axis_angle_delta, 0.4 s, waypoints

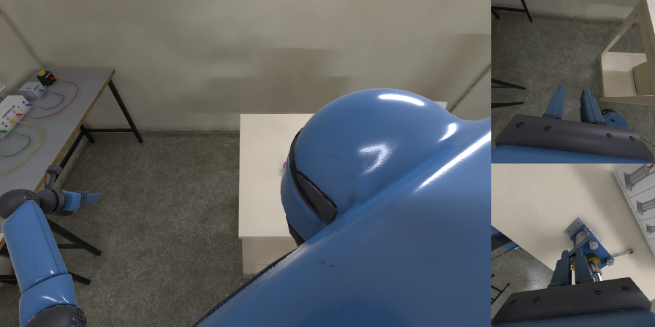R 46 -765 168, 0 0 -100, 14 -99 0, 12. L 722 9 207, 31 -48 -82, -84 -54 0, 30. Base. Head -48 52. Camera 80 -56 876, 41 -46 -79, -74 -67 0

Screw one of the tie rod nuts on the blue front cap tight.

right position: 0.0 -0.2 0.1; rotation: 0.01 0.01 -1.00 11.0; gripper: 0.0
left position: 0.0 0.0 0.0
base: 0.0 0.0 0.0
head: 0.1 0.0
